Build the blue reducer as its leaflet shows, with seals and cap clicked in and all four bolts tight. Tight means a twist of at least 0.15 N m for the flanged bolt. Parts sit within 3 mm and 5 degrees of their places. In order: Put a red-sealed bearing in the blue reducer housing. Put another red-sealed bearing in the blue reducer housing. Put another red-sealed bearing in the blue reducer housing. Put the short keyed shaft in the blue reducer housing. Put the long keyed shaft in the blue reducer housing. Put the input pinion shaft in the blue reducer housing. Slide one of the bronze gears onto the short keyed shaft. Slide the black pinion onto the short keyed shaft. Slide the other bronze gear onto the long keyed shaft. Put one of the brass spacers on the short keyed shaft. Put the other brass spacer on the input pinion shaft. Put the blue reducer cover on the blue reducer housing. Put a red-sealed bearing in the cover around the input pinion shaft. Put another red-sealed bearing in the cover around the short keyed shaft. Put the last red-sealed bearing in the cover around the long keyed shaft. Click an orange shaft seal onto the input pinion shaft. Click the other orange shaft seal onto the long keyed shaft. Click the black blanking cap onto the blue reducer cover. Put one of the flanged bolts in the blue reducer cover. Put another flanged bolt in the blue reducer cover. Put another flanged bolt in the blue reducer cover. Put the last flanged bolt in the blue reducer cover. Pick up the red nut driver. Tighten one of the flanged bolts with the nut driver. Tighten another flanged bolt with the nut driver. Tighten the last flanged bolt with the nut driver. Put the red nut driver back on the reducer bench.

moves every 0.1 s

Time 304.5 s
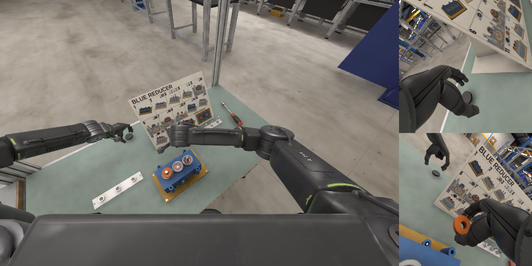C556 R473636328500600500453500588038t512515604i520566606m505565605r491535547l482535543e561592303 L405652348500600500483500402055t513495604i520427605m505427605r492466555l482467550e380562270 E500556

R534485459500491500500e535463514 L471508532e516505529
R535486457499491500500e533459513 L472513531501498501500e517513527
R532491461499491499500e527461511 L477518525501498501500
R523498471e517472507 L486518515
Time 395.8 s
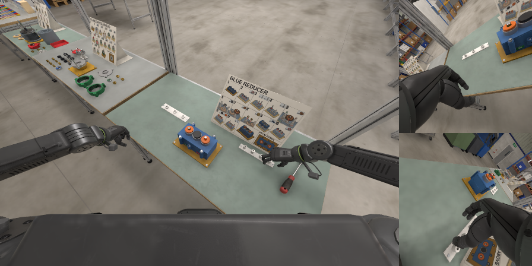C556 R583649308506600504405505531050t513508605i520570606m505571605r492534555l482533550e629560249 L420629325500600500483500401010t513476605i513444606m505463562r491466555l482467550e372559247 E500556

R452505505502496512500e491548495
R459505502502500512500e490552484
R469504499502504512500e489550476
R483504496501508511500e488544469
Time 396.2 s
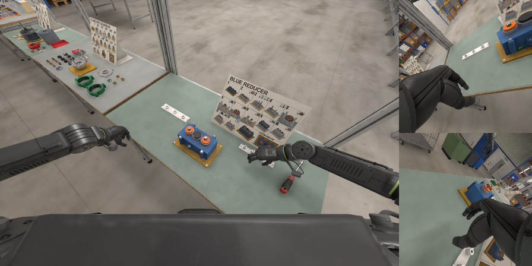C556 R568652310494600506404492528050t513508605i520570606m505571605r492534555l482533550e626576247 L420629325500600500483500401010t513476605i513444606m505463562r491466555l482467550e372559247 E500556

R496504494500511509500e488537464
R509506491499514507500e488530459
R521506487499516504500e488523456
R531507483498517502500e489516453
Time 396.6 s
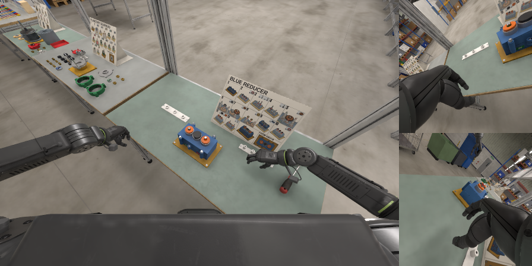C556 R568653308485599507410484541050t513508605i520570606m505571605r492534555l482533550e623586235 L420630325500600500483500401010t513476605i513444606m505463562r491466555l482467550e372559247 E500556

R539507478497517499500e489509452
R545507475497517497500e489503453
R549505472496516495500e490497455
R550504470496515494500e491493459
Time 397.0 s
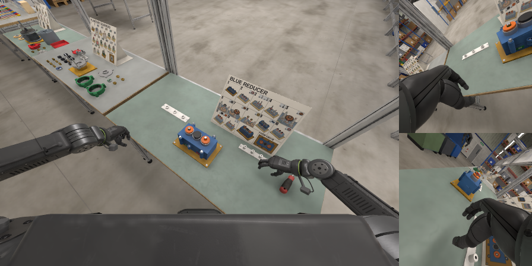C556 R581656301488599506419486558050t513508605i520570606m505571605r492534555l482533550e619589219 L420630325500600500483500401010t513476605i513444606m505463562r491466555l482467550e372560247 E500556

R548502470495514493500e492491463
R544500471495512493500
R539498474496510493500
R532498478497508494500
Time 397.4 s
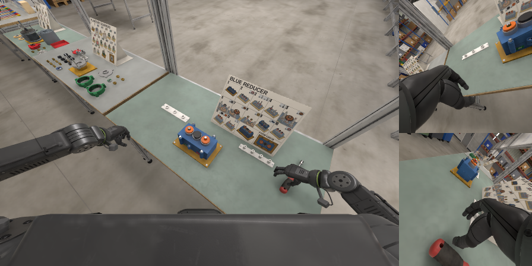C556 R597656291495600502428495569050t513508605i520570606m505571605r492534555l482533550e616585208 L420630326500600500483500401010t513476605i513444606m505463562r491466555l482467550e372560247 E500556

R524498483497506495500
R515498488
R508498494499502498500
R503499497
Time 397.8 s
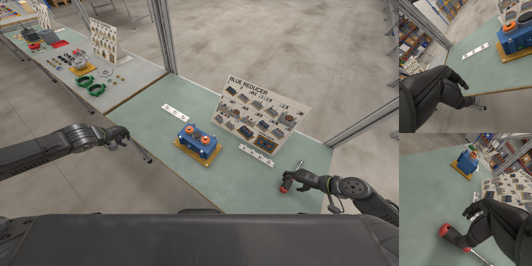C556 R603655287499600500432499573050t513508605i520570606m505571605r492534555l482533550e615583204 L420629326500600500483500401010t513476605i513444606m505463562r491466555l482467550e372560247 E500556

hold
hold
hold
R500512499e493514500
R500524499e488523502
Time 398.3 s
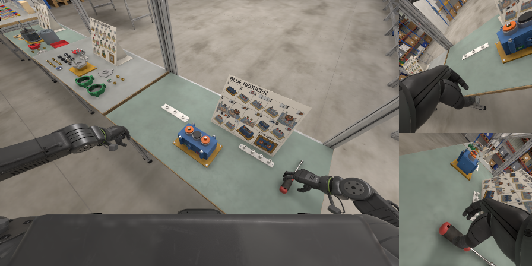C556 R604656286500600500432500573050t513508605i520570606m505571605r492534555l482533550e615584203 L420629326500600500483500401010t513476605i513444606m505463562r491466555l482467550e372560247 E500556

R500534499
R500536499
R500532499500500499500
R500524499
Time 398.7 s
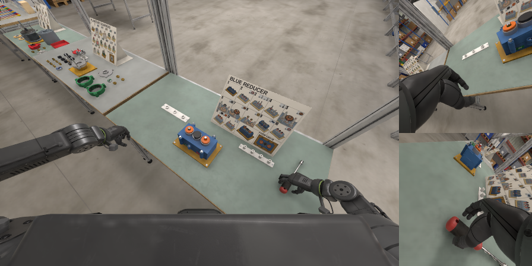C556 R604667286500600500432500573050t513508605i520570606m505571605r492534555l482533550e611592205 L420630326500600500483500401010t513476605i513444606m505463562r491466555l482467550e372560247 E500556

R500514499
hold
hold
Rt500503500i500498500m500497500
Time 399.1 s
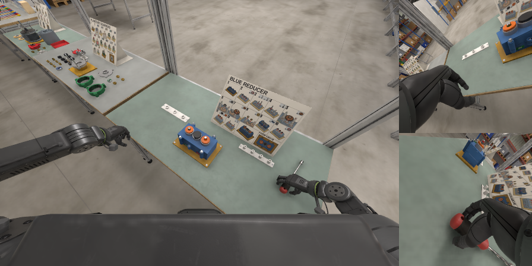C556 R604671286500600500432500573050t513508605i520570606m505571605r492534555l482533550e610594206 L420630326500600500483500401010t513476605i513444606m505463562r491466555l482467550e372560247 E500556

Rt500508500i500492500m500491500
Rt500512500i500489500m500488500
Rt500511500i500488500m500488500
Rt500509500i500494500m500494500
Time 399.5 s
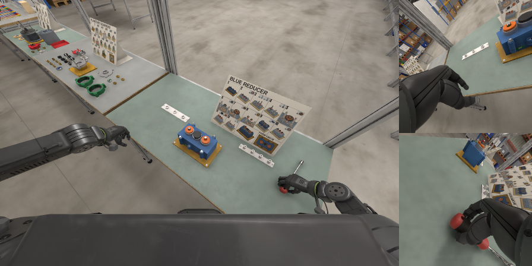C556 R604671286501600500432500573029t513518605i520560606m505560606r492534555l482533550e610594206 L420630326500600500483500401010t513476605i513444606m505463562r491466555l482467550e372560247 E500556

Rt500500499i500499499m500498499
Rt500505498i500498499m500497498r500500499l500500499
Ri500497499m500496498r500500498l500500498
R500500500t500507499r500500497
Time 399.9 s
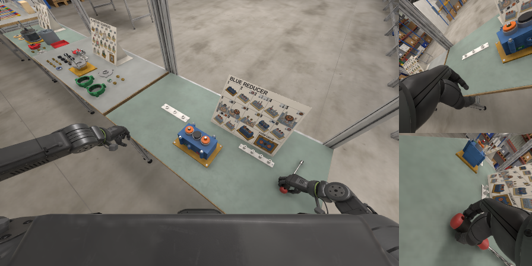C556 R604671286501600500432500573029t513518604i520558605m505559605r492534554l482533549e610594206 L420630326500600500483500401010t513476605i513444606m505463562r491466555l482467550e372560247 E500556

Rl501500498
R500499500r500500498l501500498
R501492500r500500498
R502483501
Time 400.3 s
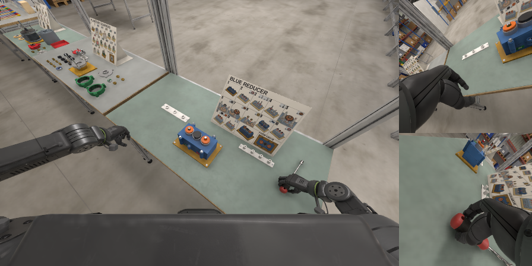C556 R604670286501600500432500573028t513518604i520558605m505559605r492533552l483533547e610593206 L420630326500600500483500401010t513476605i513444606m505463562r491466555l482467550e372560247 E500556

R504469503
R508457506t501506499i499498500r499501499l500501499
R512447511
R517442516e509488503
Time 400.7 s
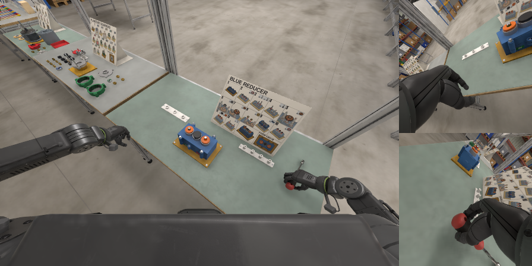C556 R606658288501600500432500573028t513518604i520558605m505560605r491534550l482534546e613588205 L420630326500600500483500401010t513476605i513444606m505463562r491466555l482467550e372560247 E500556

R523441521e510492510
R528443525
R533447530
R537453533
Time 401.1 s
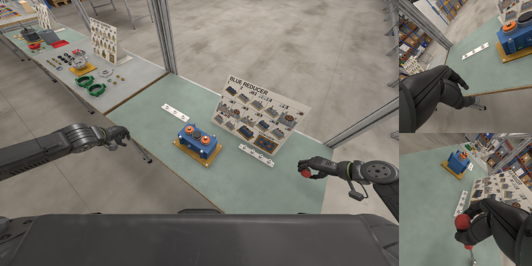C556 R614640296501600500432500573028t513518604i520558605m505560605r491534550l482534546e618584210 L420629326500600500483500401010t513476605i513444606m505463562r491466555l482467550e372560247 E500556

R540459537e524476540
R543464539e524472544
R543472541e522469548
R542479540e518469549
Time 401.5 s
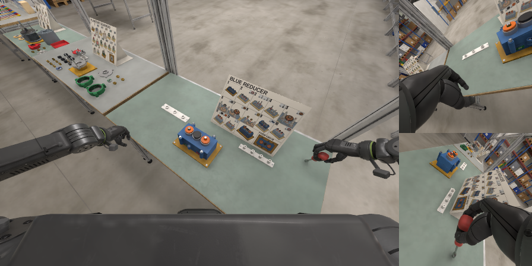C556 R628628309500600499432500573028t514519604i520558605m505560605r491534550l482534546e625577223 L420630326500600500483500401010t513476605i513444606m505463562r491466555l482467550e372560247 E500556

R537486535
R532491529
R524495521501500499500e506478532
R519497514e504481525
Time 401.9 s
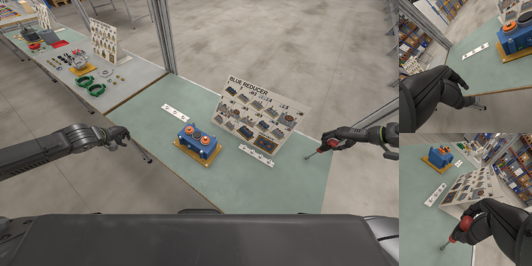C556 R638625319500600499432500573027t514519604i520557605m505560605r491534550l482534546e629567237 L420630325500600500483500401010t513476605i513444606m505463562r491466555l482467550e372560247 E500556

R513498508t499505499r500501499l500500499
hold
hold
hold
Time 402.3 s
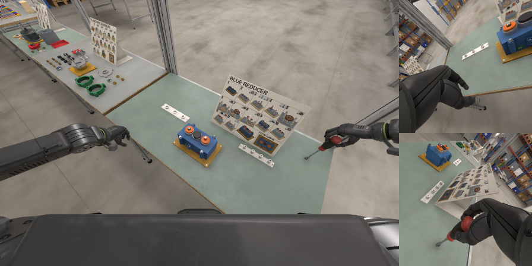C556 R642624322500600500432500573027t514519604i520557605m505560605r491535549l482534545e630564241 L420629325500600500483500401010t513476605i513444606m505463562r491466555l482467550e372559247 E500556

R500500499
hold
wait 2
Rt499510498i500496499m500493498
R500501499t499517496i500492498m500489497
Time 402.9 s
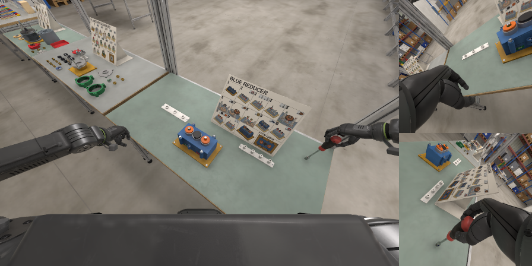C556 R642624322500600500432500573026t513519604i520557605m505560605r491535549l482534545e630564242 L420629325500600500483500401010t513476605i513444606m505463562r491466555l482467550e372559247 E500556

R505501500t500521494i499491498m499488496r500501499l500501499
R510501500t501521494i499491498m499487496r500501498
R514501501t501521494l500501499
R515501501t500516496i499494498m500490497
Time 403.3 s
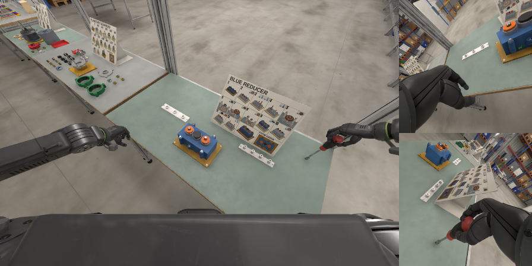C556 R645624322500600500432500573024t513520604i520555605m505559605r491536548l482535544e629565243 L420629325500600500483500401010t513476605i513444606m505463562r491466555l482467550e372560247 E500556

R511503502t500506499i500498500m500497499r500500501
R506505502t500500499i500501500m500501500l500499501
R504506504t500499500i500502500m500502500
R502505506t500499500i500503500m500502500
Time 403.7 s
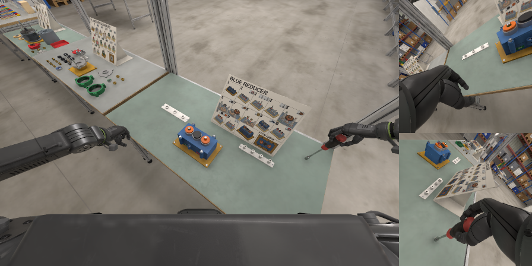C556 R647625323500600500432500573028t513518604i520556605m505561605r492536549l481534544e628569246 L420629325500600500483500401010t513476605i513444606m505463562r491466555l482467550e372560247 E500556

R502503506t500498500i500503500m500502500
R500503504t500497500i500504500m500503500
R499502501i500504500
Ri500504500r500500502l501499502
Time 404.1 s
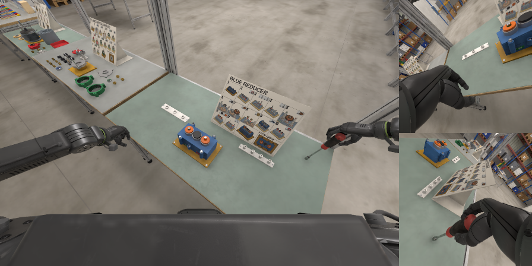C556 R648626325500600500432500573034t513516604i520561605m505564605r492536549l481534544e627571248 L420629325500600500483500401010t513476605i513444606m505463562r491466555l482467550e372559247 E500556

Rr500497503l501499503
Rt500503500i500497500m500497500r500498506l501499505
Rt500505500i500495500m500495500
Rm500495500
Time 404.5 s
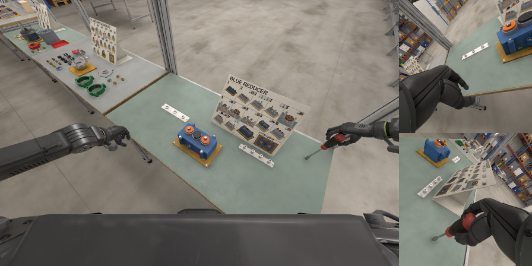C556 R648626325500600500432500573031t513517604i520560605m505561605r492534554l482533549e627572248 L420629325500600500483500401010t513476605i513444606m505463562r491466555l482467550e372559247 E500556

Rt500499500i499500500m500495500
Rt499500500i499499500m500499500
Rt501509498i499495499m500497498r500500499l500500499
Rt502519496i499492498m500494497r500500497l500500498
Rt501517496l501500498
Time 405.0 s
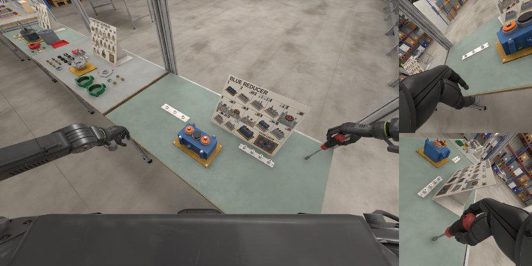C556 R648626325500600500432500573028t513519604i520559605m505559605r492534554l482533549e627572248 L420629325500600500483500401010t513476605i513444606m505463562r491466555l482467550e372559247 E500556

Ri499492498m500493498r500500498l501500498
Rr500500498l501500498
Rr500500498l500500498
Rr500500498l500500498
Re501496501
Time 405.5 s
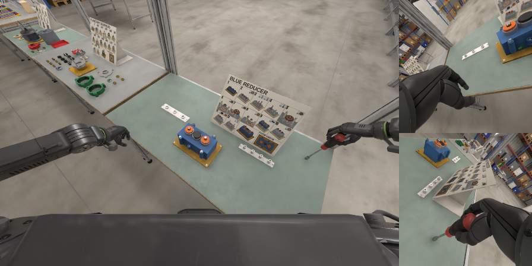C556 R648626325500600500432500573027t513519604i519559605m505559605r492534550l482533546e627572248 L420629325500600500483500401010t513476605i513444606m505463562r491466555l482467550e372559247 E500556

Rr500500498l500501498e503488502
Re503484501
Re504481503
Rr500501499l500501499e503481503
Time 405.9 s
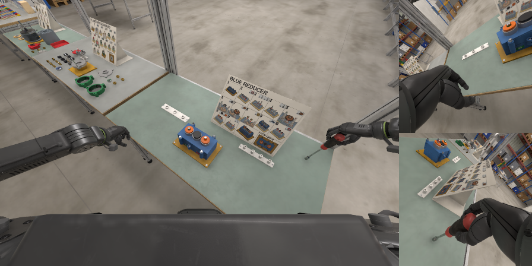C556 R648627325500600500432500573027t513519604i519559605m505559605r492534549l482534544e628567248 L420629325500600500483500401010t513476605i513444606m505463562r491466555l482467550e372559247 E500556

Re503483505
hold
Re501489503
Rt502515497r500501499l500501499
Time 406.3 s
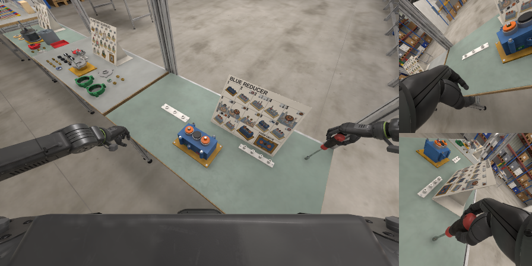C556 R648627325500600500432500573027t512519604i519559605m505559605r492535548l482535543e629563249 L420630325500600500483500401010t513476605i513444606m505463562r491466555l482467550e372560247 E500556

Re502490505
hold
Re501491503
hold
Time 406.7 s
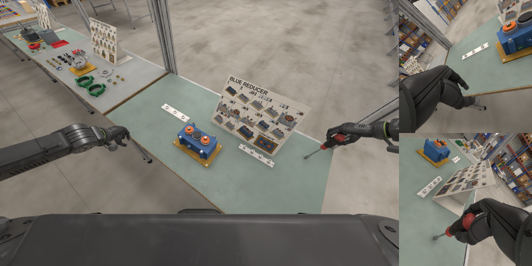C556 R648627325500600500432500573027t513519604i519559605m505558605r492535547l482535543e629560250 L420630325500600500483500401010t513476605i513444606m505463562r491466555l482467550e372560247 E500556

Re501494503
Re500493504 Le499501501
R500499499
R500499499e500493504
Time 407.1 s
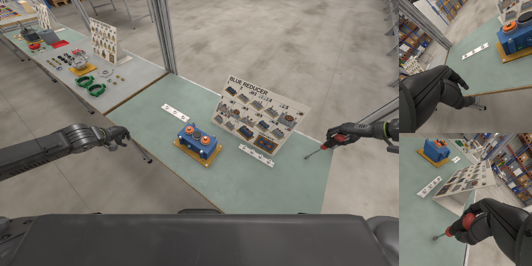C556 R648627325500600500432500573027t513519604i519559605m505558605r492535547l482535543e629558251 L420630325500600500483500401010t513476605i513444606m505463562r491466555l482467550e372560247 E500556

R491497497500498500500e501493497
R479493493500495500500e502494487
R462489489500490500500
R449485485500487500500r499501500
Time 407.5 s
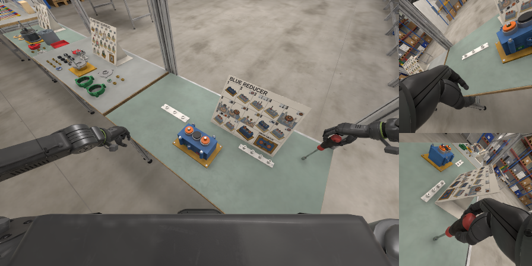C556 R640625323500600500427500569027t513519604i519559605m505558605r492535547l482535543e629556248 L420630325500600500483500401010t513476605i513444606m505463562r491466555l482467550e372560247 E500556

R439483482500484500500t501518495i499490498m500492498e503496471
R435482481500483500500t501520494i499489497m500491497e502499473 Le501503500
R433482481500482500500t502522493i499488497e500500477
R433481481500482501500e499500482
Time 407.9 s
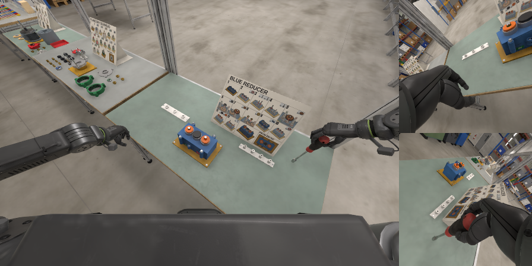C556 R620619318501600500416501554026t512520604i520559605m505558605r491536547l482536542e630554238 L420629325500600500483500401010t513476605i513444606m505463562r491466555l482467550e372559247 E500556

R433481482500482501500e499499488
R432482483499483501500t502521494m500490497e499499495
R432482487499483501500e500499504
R431482492499482501500e499499514
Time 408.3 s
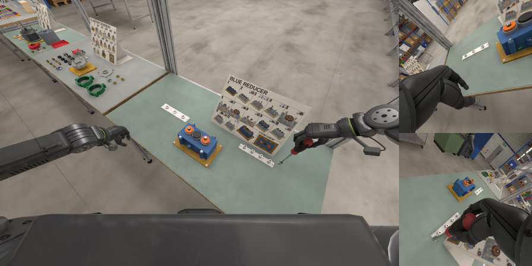C556 R598614313501600500407501537026t512520604i520559605m505558605r491536547l482536542e630554235 L420629325500600500483500401010t513476605i513444606m505463562r491466555l482467550e372559247 E500556

R431482499500482501500
R432482505500482501500
R433482512500482501500
R434483518500482501500
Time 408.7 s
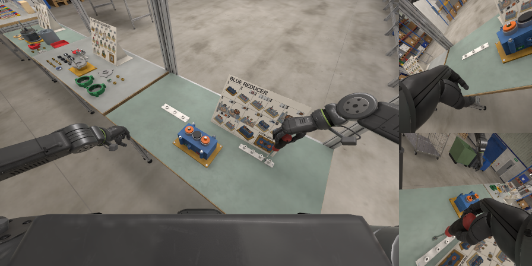C556 R576608315501600500401501517026t512520604i520559605m505558605r491536547l482536542e630553246 L420630325500600500483500401010t513476605i513444606m505463562r491466555l482467550e372560247 E500556

R436483524500483501500
R438484528500483501500e480491569 Le500500501
R439483531500483500500
R440483533500483500500
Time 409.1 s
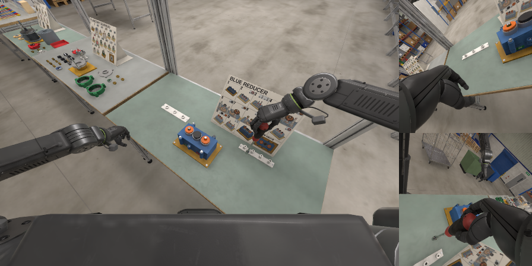C556 R556603325501600499400501497026t512520604i520559605m505558605r491536547l482536542e625551267 L420629325500600500483500401010t513476605i513444606m505463562r491466555l482467550e372559247 E500556

R440484533501483500500
R440484533501483501500
R440484533501483501500t503521493e450489560
R441484533501483501500e444488557
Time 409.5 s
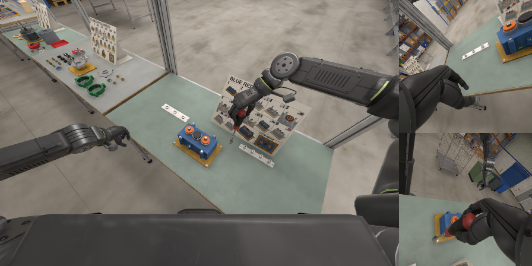C556 R537598336500600499402500478026t513520604i520559605m505558605r491536547l482536542e611548288 L420629325500600500483500401010t513476605i513444606m505463562r491466555l482467550e372559246 E500556

R445487531501484501500
R451491528501486500500
R464498520501489500500
R478505512501493500500
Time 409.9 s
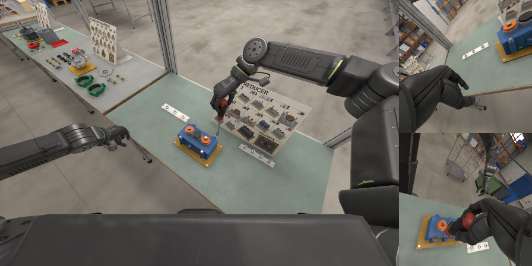C556 R522596345501600499407501463026t513520604i520559605m505558605r491536547l482536542e595546302 L420629325500600500483500401010t513476605i513444606m505463562r491466555l482467550e373559246 E500556

R490507505
hold
hold
hold
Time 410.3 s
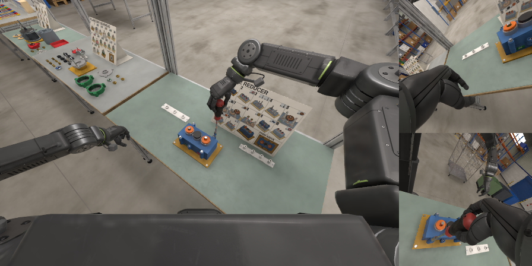C556 R520598346501600500408501461026t513520604i520559605m505558605r491536547l482536542e591548304 L420629325500600500483500401010t513476605i513444606m505463562r491466555l482467550e372559246 E500556

hold
hold
hold
R502499498
hold
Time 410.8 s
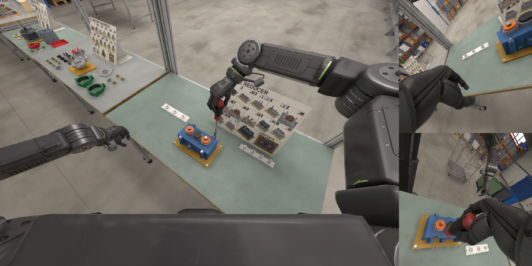C556 R520598346501600500408501461026t513520604i520559605m505558605r491536547l482536542e591548304 L420629325500600500483500401010t513476605i513444606m505463562r491466555l482467550e373559246 E500556

hold
hold
hold
R501501499
R501503500500500501500
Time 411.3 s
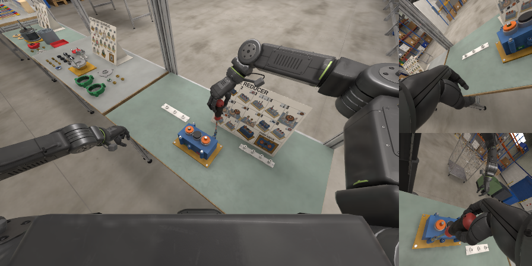C556 R520598346501600500408501461026t513520604i520559605m505558605r491536547l482536542e592548304 L420629325500600500483500401010t513476605i513444606m505463562r491466555l482467550e373559246 E500556

R500505500
R500505500
hold
R501502499
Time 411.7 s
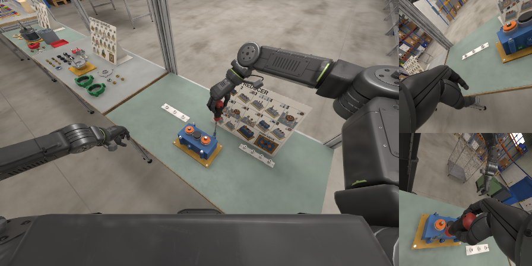C556 R520600346500600500408500461026t513520604i520559605m505558605r491536547l482536542e591549304 L420629325500600500483500401010t513476605i513444606m505463562r491466555l482467550e372559246 E500556

Rt504521494
hold
hold
R500500499
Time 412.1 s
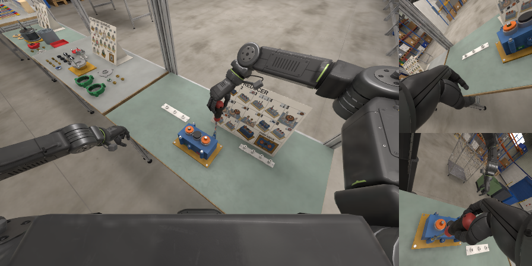C556 R520600346500600500408500461026t515520604i520559605m505558605r491536547l482536542e591549304 L420629325500600500483500401010t513476605i513444606m505463562r491466555l482467550e373559246 E500556

R500501499
R500502498
R500502498
R501502498
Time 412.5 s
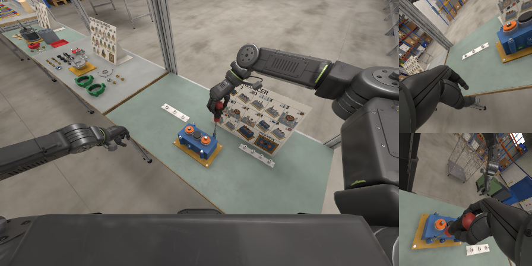C556 R520601346500600500408500461026t515520604i520559605m505558605r491536547l482536542e591550304 L420629325500600500483500401010t513476605i513444606m505463562r491466555l482467550e373559246 E500556

R501502499500501500500t501521493
R501501499500508500500
R501501500500515500500e508494495
R502501500500522500500
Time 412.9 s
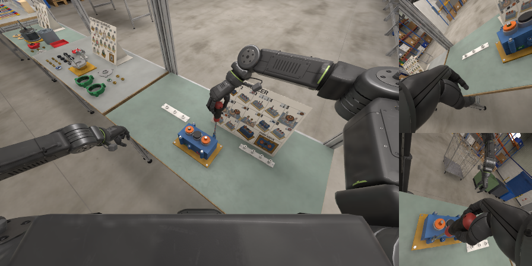C556 R520601346500600500404500471026t514520604i520559605m505558605r491536547l482536542e592549304 L420629325500600500483500401010t513476605i513444606m505463562r491466555l482467550e373559246 E500556

R502501500500525500500
R502501499500525500500
R502501500500525500500
R502501500500526500500
